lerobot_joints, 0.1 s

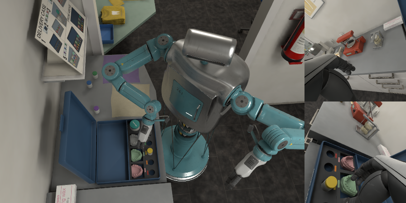R joints 76 26 -99 124 -150 82 -93, 391 -26 98, 0 0 -100, 96 28 0, 42, tips 15 18 125, 21 75 126, 4 75 125. L joints 65 103 -22 124 102 -85 28, 329 416 419, 0 0 -100, -100 0 0, 96, tips 15 12 123, 21 -106 124, 4 -106 125. Torso joints 379. Base. Camera 827 399 1454, -40 -36 -84, -71 70 4
{"right_j1.pos": 76.1, "right_j2.pos": 26.0, "right_j3.pos": -98.7, "right_j4.pos": 123.5, "right_j5.pos": -150.1, "right_j6.pos": 82.5, "right_j7.pos": -92.7, "right_grip.pos": 44, "right_thumb_x.pos": 14.9, "right_thumb_y.pos": 18.4, "right_thumb_z.pos": 124.6, "right_index_x.pos": 21.5, "right_index_y.pos": 75.4, "right_index_z.pos": 125.6, "right_middle_x.pos": 3.8, "right_middle_y.pos": 75.2, "right_middle_z.pos": 125.5, "left_j1.pos": 65.0, "left_j2.pos": 103.4, "left_j3.pos": -21.5, "left_j4.pos": 123.6, "left_j5.pos": 101.7, "left_j6.pos": -85.5, "left_j7.pos": 28.0, "left_grip.pos": 100, "left_thumb_x.pos": 15.1, "left_thumb_y.pos": 12.0, "left_thumb_z.pos": 123.1, "left_index_x.pos": 21.2, "left_index_y.pos": -105.6, "left_index_z.pos": 124.2, "left_middle_x.pos": 4.1, "left_middle_y.pos": -106.2, "left_middle_z.pos": 125.3, "t1.pos": 379.2, "forward.pos": 0.0, "left.pos": 0.0, "turn_left.pos": 0.0}

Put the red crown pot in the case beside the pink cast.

{"right_j1.pos": 76.1, "right_j2.pos": 31.9, "right_j3.pos": -98.8, "right_j4.pos": 127.0, "right_j5.pos": -150.8, "right_j6.pos": 83.1, "right_j7.pos": -91.1, "right_grip.pos": 50, "right_thumb_x.pos": 15.0, "right_thumb_y.pos": 15.0, "right_thumb_z.pos": 124.6, "right_index_x.pos": 21.5, "right_index_y.pos": 78.6, "right_index_z.pos": 125.6, "right_middle_x.pos": 4.6, "right_middle_y.pos": 78.4, "right_middle_z.pos": 125.5, "left_j1.pos": 65.0, "left_j2.pos": 103.3, "left_j3.pos": -21.5, "left_j4.pos": 123.7, "left_j5.pos": 101.7, "left_j6.pos": -85.5, "left_j7.pos": 28.1, "left_grip.pos": 100, "left_thumb_x.pos": 15.1, "left_thumb_y.pos": 12.0, "left_thumb_z.pos": 123.1, "left_index_x.pos": 21.2, "left_index_y.pos": -105.6, "left_index_z.pos": 124.2, "left_middle_x.pos": 4.1, "left_middle_y.pos": -106.2, "left_middle_z.pos": 125.3, "t1.pos": 379.2, "forward.pos": 0.0, "left.pos": 0.0, "turn_left.pos": 0.0}
